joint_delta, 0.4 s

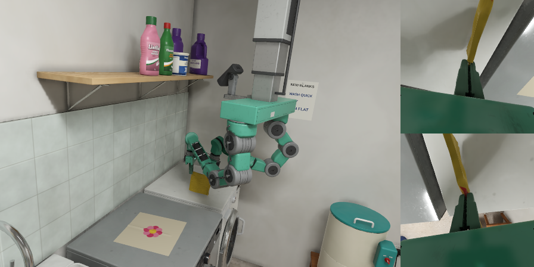R joints -36 -41 61 97 126 135 144, 312 -23 134, 17 6 -98, 35 -94 0, 3. L joints -26 -6 52 68 115 157 -21, 423 20 131, -6 -3 -100, -35 94 0, 2. Torso joints 369. Base. Camera -526 1345 841, 55 -80 -25, -81 -58 8

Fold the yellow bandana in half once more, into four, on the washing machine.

R575488462524550457460502 L467600387486555437587498 B500500500
